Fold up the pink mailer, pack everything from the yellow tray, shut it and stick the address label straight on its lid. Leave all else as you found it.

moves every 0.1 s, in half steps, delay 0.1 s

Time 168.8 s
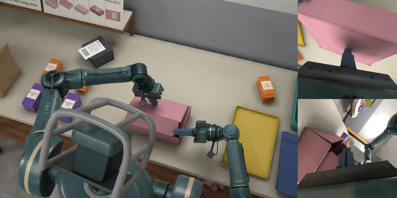C556 R517800413403520517475437427002e571797330 L499798446526597502408524532000e411743432

R506514517557500481500 L494518492
R506512517555500481500 L494516492
R504516509544500485500 L494516492
R501522502531500490500 L494518492
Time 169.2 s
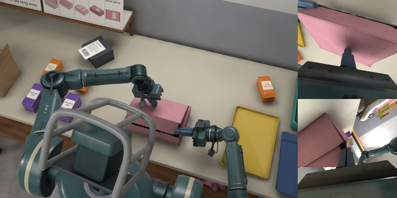C556 R519804416406525525469473409002e569799329 L499799445526597502408524532000e410743432

R499520498522500495500 L496516495
R498516496515500495500 L497512497
R499510498512500497500
L497506499
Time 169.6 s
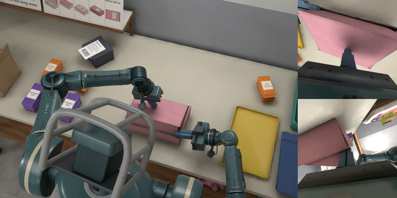C556 R519808416407525528468486406002e567801326 L498801445526597501408524532000e410744432

hold
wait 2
R499498498502500499515
R502498495502500499509
R518494492
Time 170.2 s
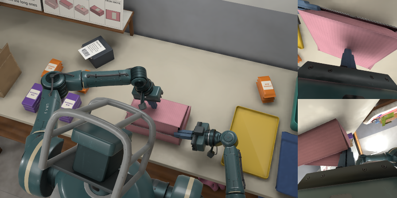C556 R518808416407525528468487406005e567801326 L498801445526597501408524532000e410744432

R534492487500502500500
R541486479489516496500
R539484474477532493496
R525486473468546488500 L497508499
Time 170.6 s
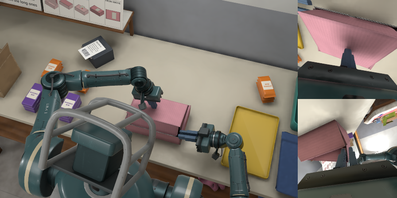C556 R524806413409527532463485408011e570799321 L498801445526597501408524532000e410744432

R509490476464552488495 L497516497
R499494478461554487500 L495524494
R494498481461554487500 L494534492
R479506488461554487500e507492492 L495530494
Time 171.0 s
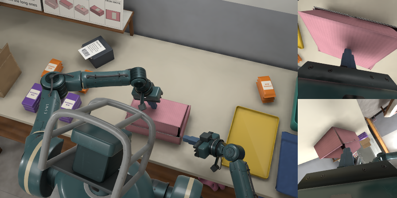C556 R527803407428546553432470433000e577791306 L498803444526597501408524532000e410745432

R465512496460556490500e477530526 L494524496
R455520507460558490500e452558564 L495524498
R449524514461558487500e432568592 L496522500
R448526515460558485500e415566613 L498518501
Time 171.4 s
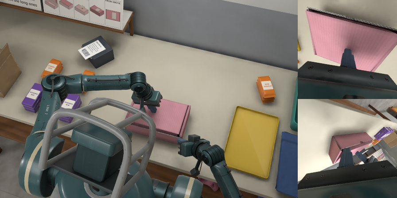C556 R520806406456568559410463475000e574795310 L498808443526597501408524532000e410747431

R449522514461556487500 L498514501
R456518509466548489500
R467516504474538490500
R481510502486520493500
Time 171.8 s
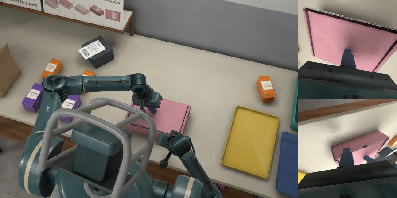C556 R509810409485585550406472521000e556806333 L498810443526597501408524532000e410748431

R494504501495506498500
hold
R500500500
hold
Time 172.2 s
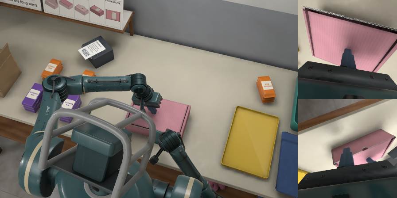C556 R507811409492589545408476531000e551807338 L498810443526597501408524532000e410748431

hold
R506512517500496500500
R512520532500494500500
R514516535
R511506528
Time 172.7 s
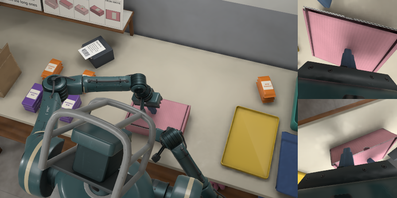C556 R508814413491589545407476529000e551807339 L498810443526597501408524532000e410748431

R506502517
R503500507500500500500
R499496492
R496488482 L497504499
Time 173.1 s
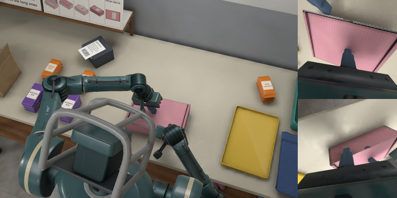C556 R509814415491589545407476529000e552806340 L498810443526597501408524532000e410748431

R501464488497500497500 L497496499
R513442505493500494500e511472559 L494484501501498502500
R535454533484498490500e540444583 L478476510502496505500
R555480554474498486500e561420586 L456472520506496513500
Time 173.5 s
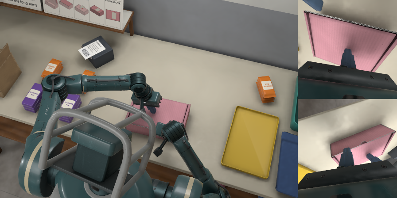C556 R511806415493591542407479529000e552804345 L497808443525597502408523531000e410748431

R565494565470498483500e560408583 L433482526510498522500
R565496565470498483500e547406573 L417494529513498529500e474466501
R563500561471498485500e533412562 L413504531514498531500
R557504553476498485500e521420552 L424508530512500527500
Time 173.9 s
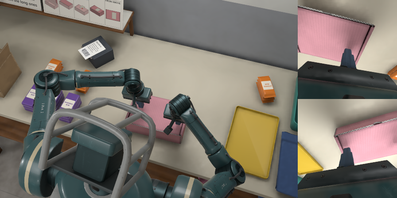C556 R524805428505598521405498530000e564786363 L482805449508599510405505530000e405742431

R537514534484498490500e512452527 L453518522507500516500
R515524513e508482507 L482524508503500507500
R501526502e507496497 L496522502
R500522500e506498495 L500518500
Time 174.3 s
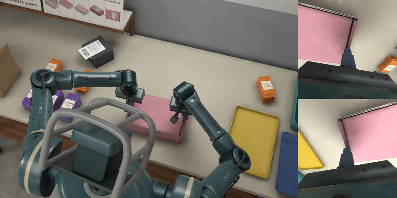C556 R531808434510599511405507529000e567774370 L473808452498599515405493530000e402740431

R498518501e503500497 L498518501
R500522500 L498522501
R500530500 L498530501
R502536499 L498536501
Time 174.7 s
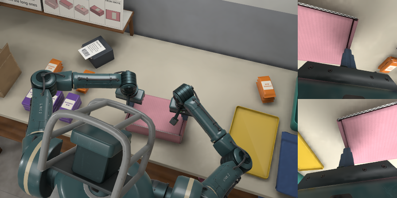C556 R530809434510599513405506529000e568774369 L474809452498599516405494530000e402741431

R502536499 L498538501
R502536499
hold
hold
